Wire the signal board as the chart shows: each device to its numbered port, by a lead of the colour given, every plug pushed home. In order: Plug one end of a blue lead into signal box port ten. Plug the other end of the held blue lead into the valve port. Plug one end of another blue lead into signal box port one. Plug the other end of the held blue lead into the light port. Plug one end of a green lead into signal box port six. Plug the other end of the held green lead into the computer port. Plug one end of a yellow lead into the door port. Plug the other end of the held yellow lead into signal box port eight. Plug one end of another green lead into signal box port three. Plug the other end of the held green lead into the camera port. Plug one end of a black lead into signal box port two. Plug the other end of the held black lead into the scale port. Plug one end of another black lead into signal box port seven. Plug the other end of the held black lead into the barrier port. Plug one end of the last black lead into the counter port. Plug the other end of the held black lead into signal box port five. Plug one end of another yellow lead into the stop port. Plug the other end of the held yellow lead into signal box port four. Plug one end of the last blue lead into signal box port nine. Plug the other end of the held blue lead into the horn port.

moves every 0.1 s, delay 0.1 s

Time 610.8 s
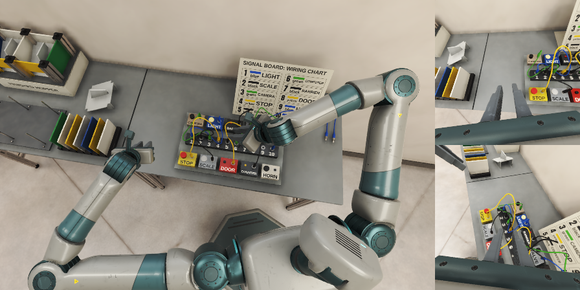C570 R509717345452582532557500582024e620648350 L424723337499582558600500501024e382688227

hold
hold
hold
R511501501498501501504
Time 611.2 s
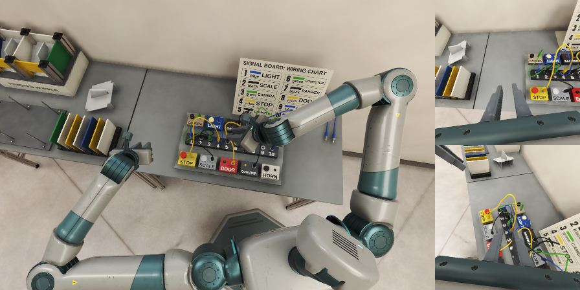C570 R508717345453582532557500582024e620648350 L423724337500582558600500501024e382688227

R520502502495503501500 L501499499
R533505505491505502500
R544506507487507503500
R553508509483509503500
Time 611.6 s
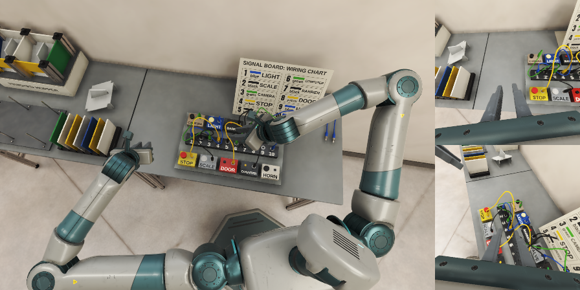C570 R513718346453583530559504581028e626650350 L423724337500582558600500501024e382688227

R558508510481511503500e567526488
R559509509479512503500e565527484
R559509509479512502500e563525480
R559510509479512501500e560525478
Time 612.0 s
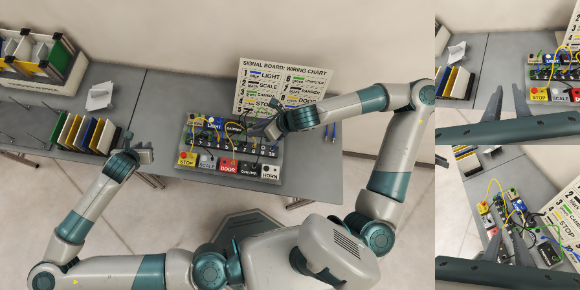C570 R530721349452586518567522571028e647659346 L423723337500582558600500501024e382688227

R560510510479512500500
R560509510479512500500
R561509510479512499500
R560510510479512498500
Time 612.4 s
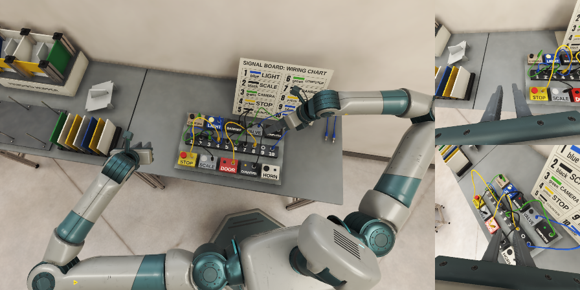C570 R549724352453588504575538554028e666667339 L423724337500582558600500501024e382688227

R560510510480512497500e535518476
R560510509480512496500e529515478
R560509509480512496500e525511479
R560509509480512495500
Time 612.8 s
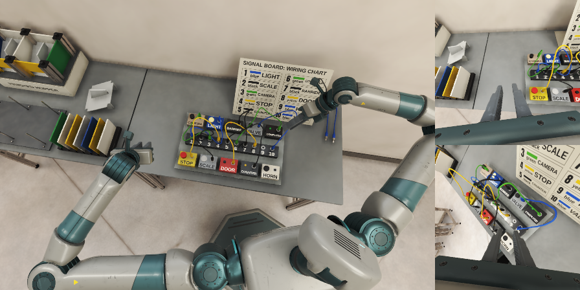C570 R569727356454588490582546534028e678674331 L423724337500582558600500501024e382688227

R560510509480512494500
R560510509480512494500
R560511509480512493500
R559512509480512492500e508506492
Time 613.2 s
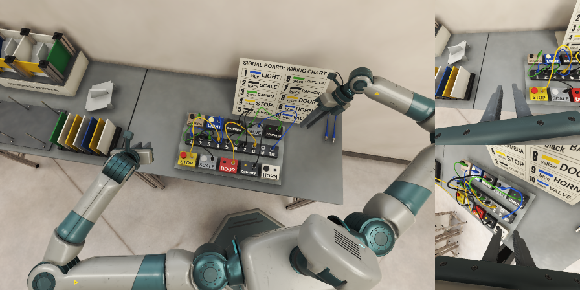C570 R588731359456587476587547512028e685678324 L423723337500582558600500501024e382688227

R559514509480511491500
R557518509481511490500
R555524509481511490500
R551531508481511489500
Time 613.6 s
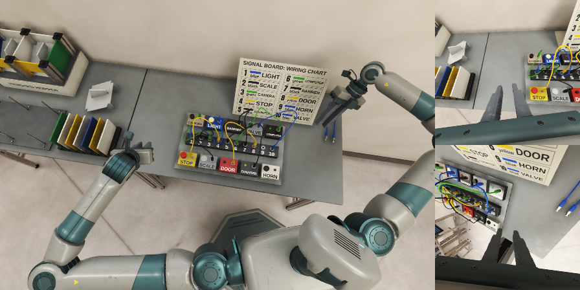C570 R607735362460583462591540490028e688681322 L423724337499582558600500501024e382688227

R548537507481511488500
R543542506482510487500e488513515
R539546505482510487500e485514518
R536548505483509487500
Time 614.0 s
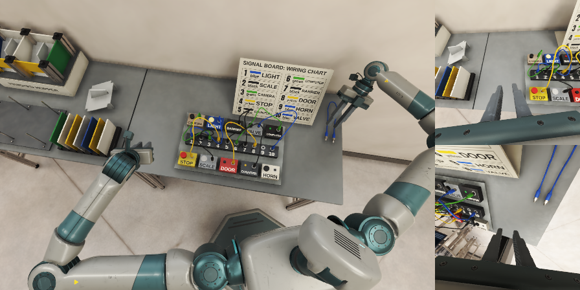C570 R623746365463578450593525471028e687685324 L423723337499582558600500501024e382688227

R535550505484509487500
R535550505487507489500
R535550504491504491500
R530543503
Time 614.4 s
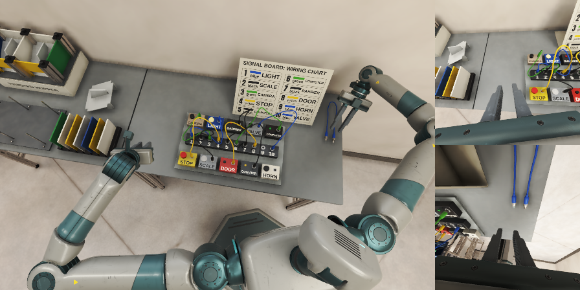C570 R634762367468572439591506459028e681691330 L423723337499582558600500501024e382688227

R524534502
R514520501
R507510500
hold
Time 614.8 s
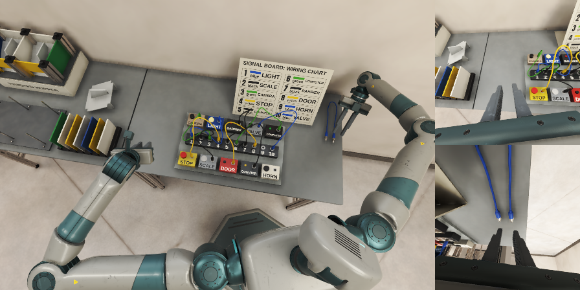C570 R643774368470570436591500458028e678698333 L424723337499582558600500501024e382688227

R501500500
hold
R500499500500501500500
R500499499
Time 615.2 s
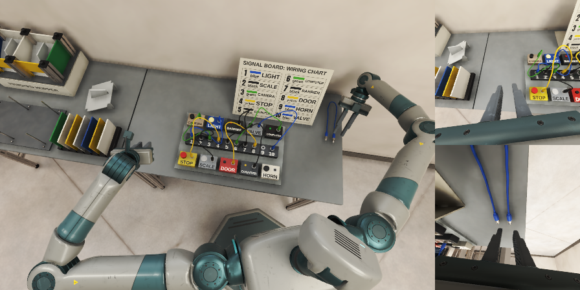C570 R643775369470571436591500458028e678698333 L423723337499582558600500501024e382688227

hold
R501502499
R502507499
R502514499e493506507
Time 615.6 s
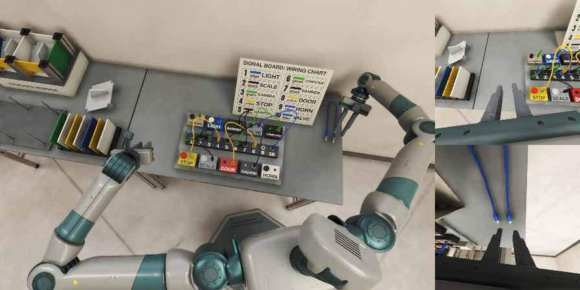C570 R643775369470571436590500457028e678698333 L423723337499582558600500501024e382688227

R503522500e491509507
R503526500
R502524499
R501518499
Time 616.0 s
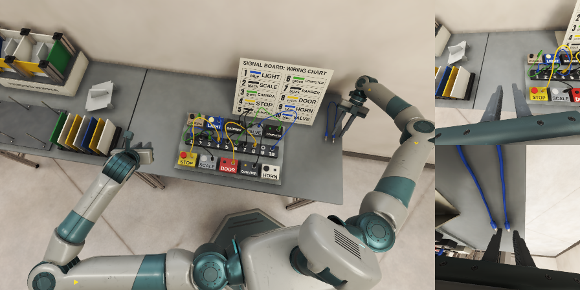C570 R644782369470571436590500457028e676700334 L423724337499582558600500501024e382688227

R501512499
R500507499
hold
hold
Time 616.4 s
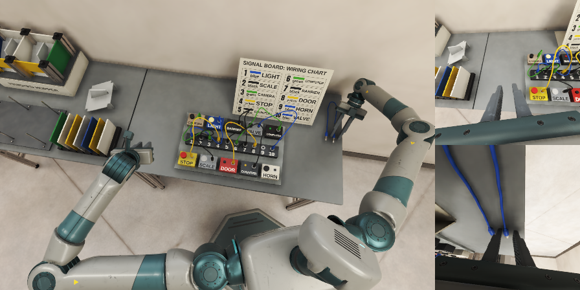C570 R644786369470571436590500457028e675703335 L423723337499582558600500501024e382688227

hold
R500502499500500500472
hold
hold
hold
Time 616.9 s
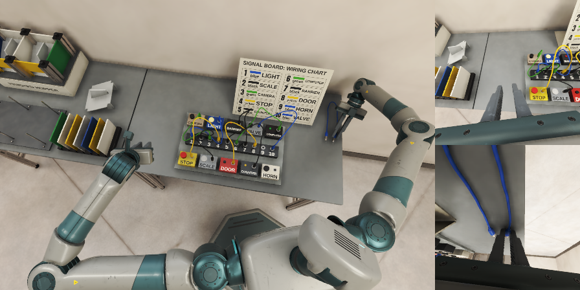C570 R644786369470570436590500457013e675703335 L423723337499582558600500501024e382688227

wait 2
R500494497
R499484496
R498468493
R497454490501500500500
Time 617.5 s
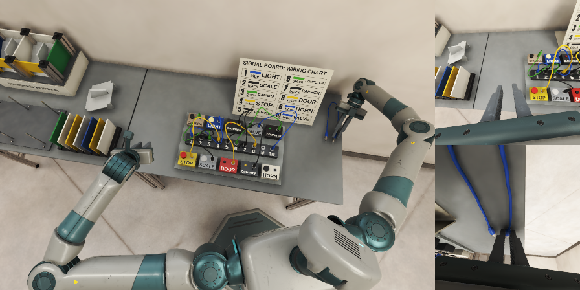C570 R644785369470571436590500457012e676703334 L423724337499582557600500501024e382688227

R494443486501500501500e521471482
R491436483502500502500e522470480
R487433481503500503500e522469478
R485432479504499504500
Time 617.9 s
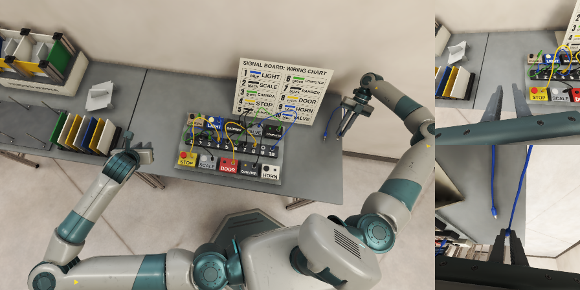C570 R643769365470572437590501457012e683694329 L423723337499582558600500501024e382688227

R483433478505499504500
R482433478505499505500
R482433478505500505500
R482433479506500506500
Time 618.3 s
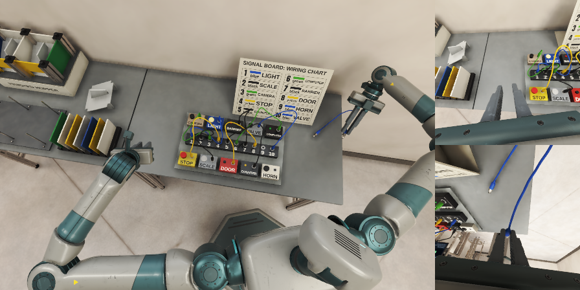C570 R637748359467574442591507458012e690685320 L423723337499582558600500501024e382688227

R482433479506500506500e512481480
R482433478506499506500
R481433478506499506500
R481433478506500506500
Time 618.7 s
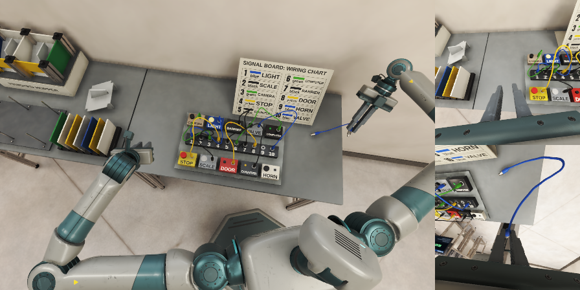C570 R632726352463576447590515459012e695680312 L424723337499582558600500501024e382688227

R481433478507500506500
R482433478507500506500e503481489
R484434480508500506500
R486434484508500507500
